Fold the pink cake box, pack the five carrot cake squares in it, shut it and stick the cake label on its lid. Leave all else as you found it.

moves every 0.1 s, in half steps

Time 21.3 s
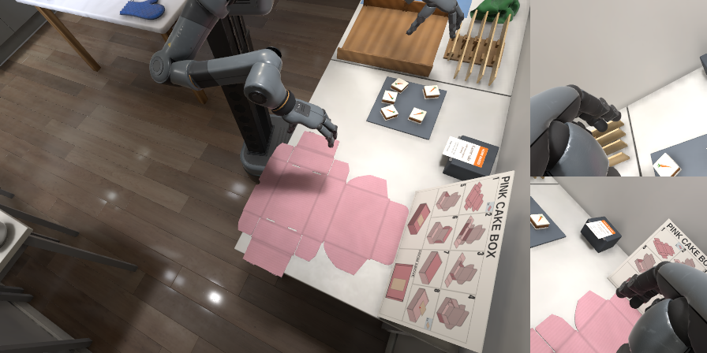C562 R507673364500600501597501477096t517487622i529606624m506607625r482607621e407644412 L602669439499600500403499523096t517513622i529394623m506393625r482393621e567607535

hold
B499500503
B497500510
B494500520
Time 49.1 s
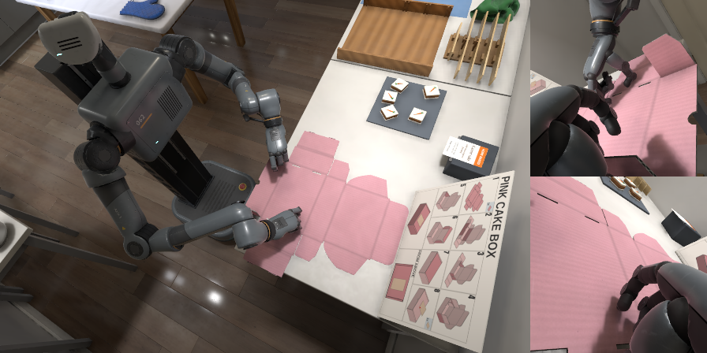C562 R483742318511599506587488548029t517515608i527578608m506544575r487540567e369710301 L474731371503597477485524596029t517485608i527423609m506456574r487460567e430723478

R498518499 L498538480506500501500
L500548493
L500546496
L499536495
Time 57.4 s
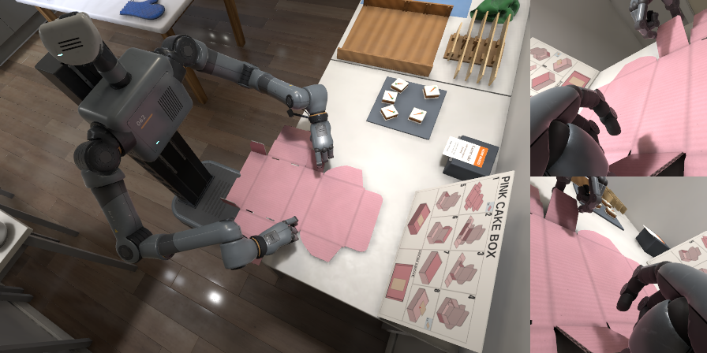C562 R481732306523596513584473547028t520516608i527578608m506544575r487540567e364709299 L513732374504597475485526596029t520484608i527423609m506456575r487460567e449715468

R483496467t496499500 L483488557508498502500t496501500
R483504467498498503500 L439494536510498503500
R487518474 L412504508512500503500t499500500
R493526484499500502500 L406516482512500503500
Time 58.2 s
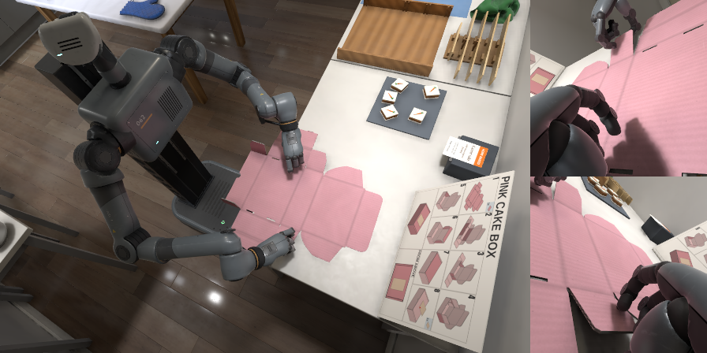C562 R478741301520597512585476548029t517515608i527578608m506544575r487540567e362709298 L487740374502599488484513598029t517485608i527423609m506456575r487460567e438720476

R502520504 L495542497
L500520500
L500516500
hold
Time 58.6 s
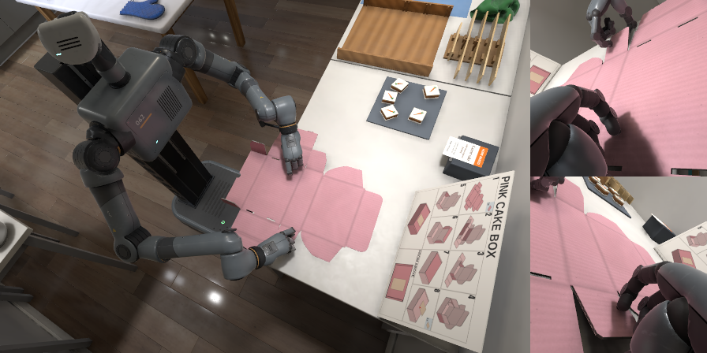C562 R478742301520597512585477548028t516516607i527578608m506544575r487540567e362710299 L486742374502599488484512598028t517484607i527423609m506456575r487460567e437720476

Rt501499501
R508506507 Lt501501501
R520504521500498500500t502498501
R523496528502496497500
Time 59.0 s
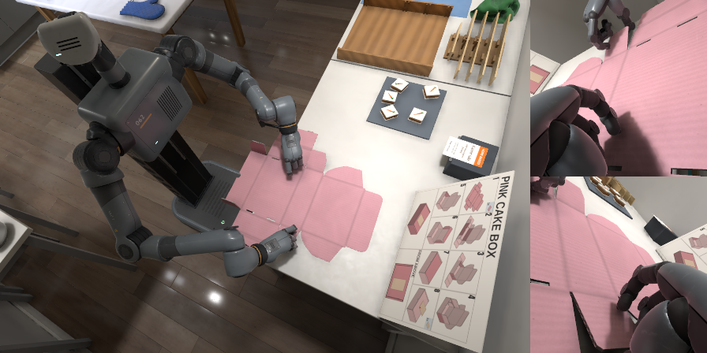C562 R480741304520597512584477549029t518515608i527578608m506544575r487540567e364710299 L486742374502599488485512598028t517484607i527423609m506456575r487460567e437720475

R515486523508498491500 Lt501502501
R509472517511500486500 Lt501502501
R508460518510500483500t499501500
R514458527508500486500
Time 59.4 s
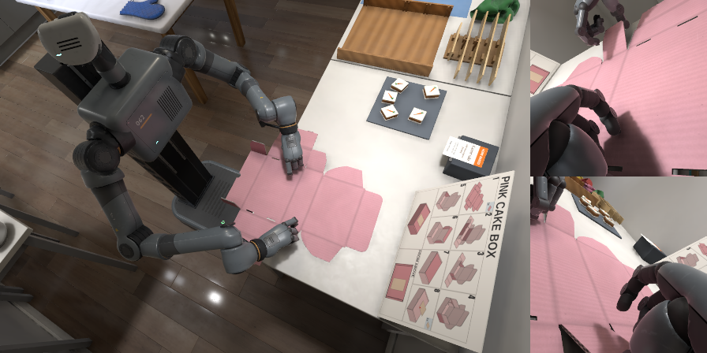C562 R483734308530593518581464547030t518514608i527578608m506544575r487540567e363711301 L486742374502599488485512598029t517485608i527423609m506456575r487460567e437720475

R517466533503500495500t499501499
R522474538499500502500
R522484541497500505500
R524490542495500509500
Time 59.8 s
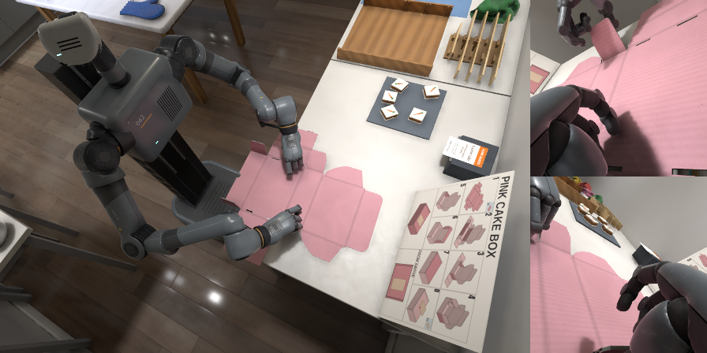C562 R487729317529594518581466547029t517515608i527578608m506544575r487540567e366711301 L486742374502599488485512598029t517485608i527423609m506456575r487460567e437720475

R525498545493500512500
R524506542492500514500 Lt501502501
R520518537492500514500
R513530522494500510500t501501500
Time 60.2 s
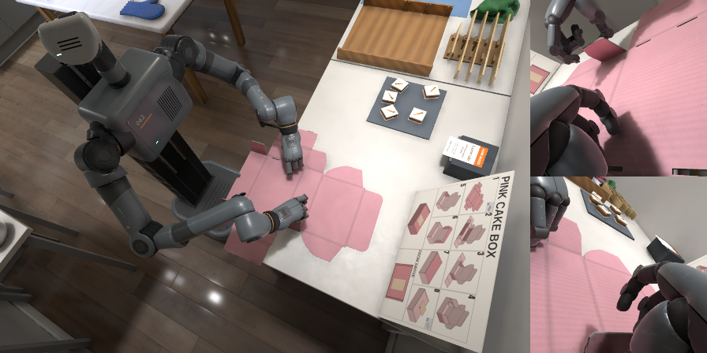C562 R491731325520597512584477549029t517515608i527578608m506544575r487540567e374710303 L487742374502599488485512598029t517485608i527423609m506456575r487460567e437720475

R507544511
R504548505
R504542505
R503528502
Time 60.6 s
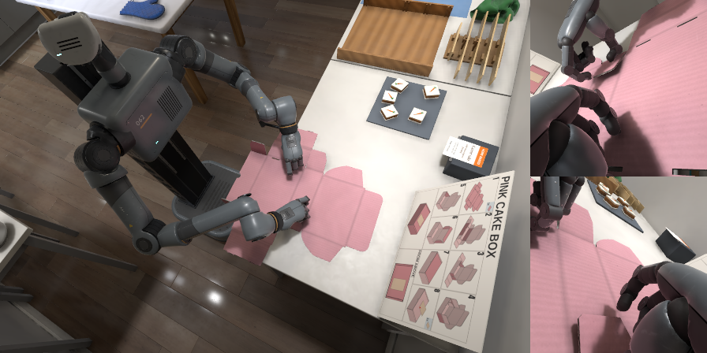C562 R491740326518598512584478550028t517516607i527578608m506544575r487540567e375712305 L487742374502599488485512598029t517485608i527423609m506456575r487460567e437720475

Rt500499500
R500490496
R495460488
R487430471t500499501
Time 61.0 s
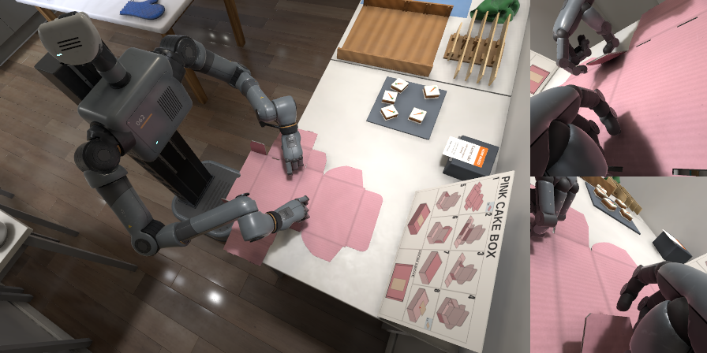C562 R490734325519598511584478549029t517516608i527578608m506544575r487540567e375711304 L487742374502599488485512598029t517485608i527423609m506456575r487460567e437720475

R476422451
R459434460499500502500 L502494504497498501500
R437462497500500504500 L509458508
R420488529498500508500 L530440520494496499500
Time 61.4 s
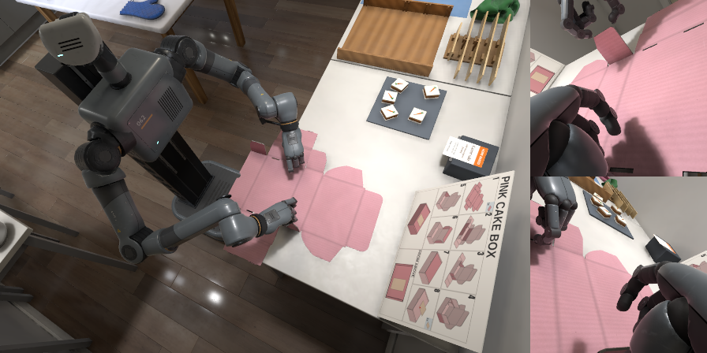C562 R479723320517598511585480549029t517515608i527578608m506544575r487540567e368707298 L488737375502599487483513598030t518486609i527423609m506456575r487460567e438720476

R415504543495500509500 L557456538492498498500t499499499
R428524539495500509500 L578482546491500499500e514486508
R453544525498500508500 L586494544491500499500
R474558513499500506500 L587506526492500498500
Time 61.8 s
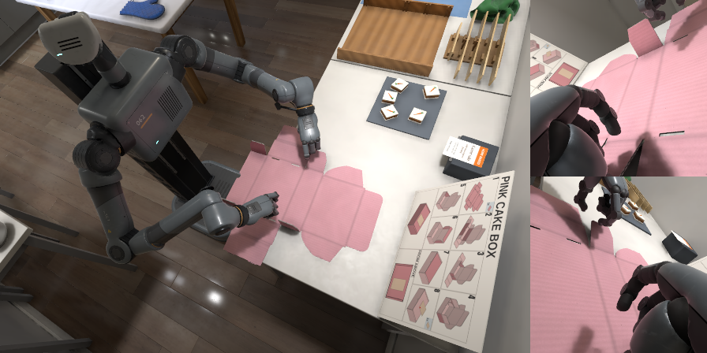C562 R466729327512599508586486550029t517515608i527578608m506544575r487540567e355710298 L505733384503598481483519597029t517485608i527423609m506456575r487460567e442716477

R489564503 L583520498492500498500
R498564499 L561536483494500499500
R503562499 L528548480497500498500
R502548501 L506540485
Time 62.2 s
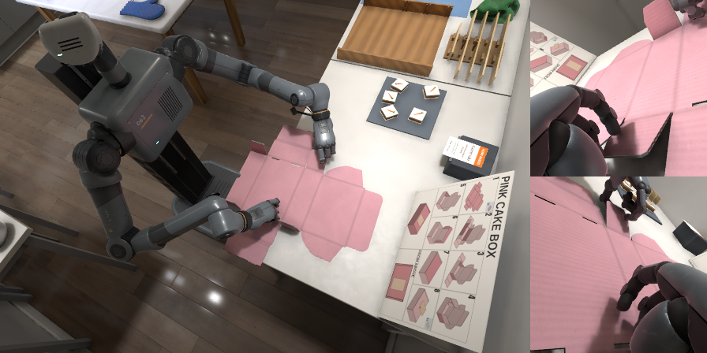C562 R465742327511599507586487550029t517516608i527578608m506544575r487540567e352713301 L515741380503597477484523596029t517485608i527423609m506456575r487460567e446715472

R499520502 L499518495
R497516501t500499500
L501504498
Rt501498501
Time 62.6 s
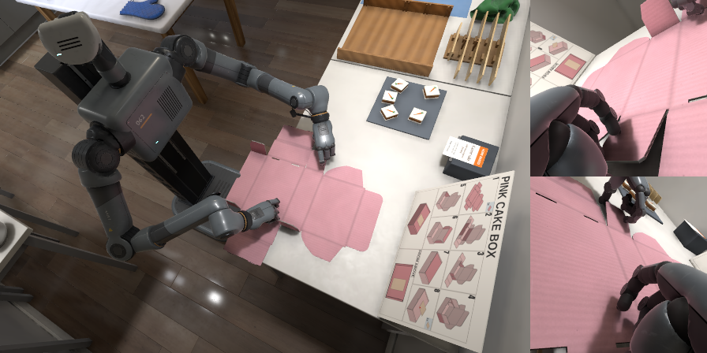C562 R465742327511599507586487550028t517516607i527578608m506544575r487540567e352713301 L515742380504597477483523596029t517485608i527423609m506456575r487460567e446716471

hold
L500502496
Rt501498501 L499502486
L499500474497498501500
Rt501497501 L496492475491498499500
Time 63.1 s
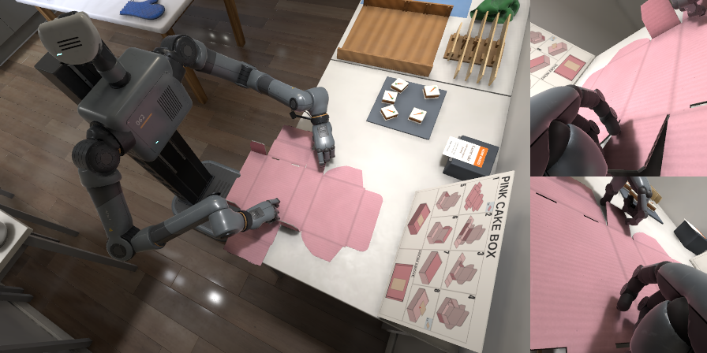C562 R465742327511599507586487550028t517516607i527578608m506544575r487540567e353713301 L515742378504597477483524596029t517485608i527423609m506456575r487460567e446716470

L494480483486500496500
L493468484483500497500
L491460476483500497500
L487460467489500498500
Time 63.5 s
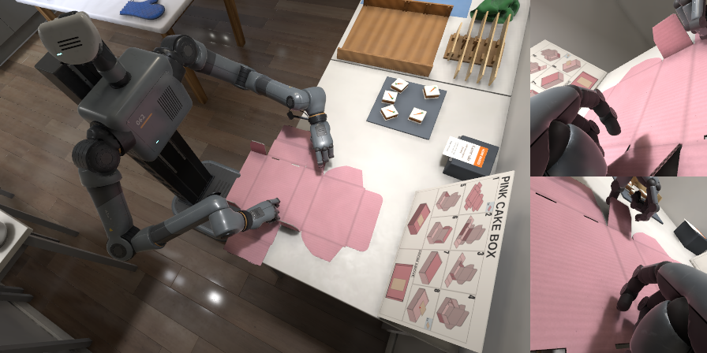C562 R465742327511599506586488550029t517515608i527578608m506544575r487540567e353713301 L513735373506594465483535592029t517485608i527423609m506456575r487460567e444718469

L485468463
L484476460503500502500
L484484456508500502500
L483494450512500503500t501500500
